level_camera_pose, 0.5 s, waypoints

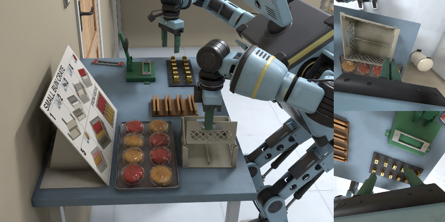R 21 609 1552, 0 100 0, -58 0 82, 75. L 123 601 944, 0 100 0, 0 0 -100, 3. Base. Camera 756, 1 51 86, 100 -1 0
R505652638500600500442500582075 L531650486500600500500500400003 B500500500

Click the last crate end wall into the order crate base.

L531657486500600500500500400001
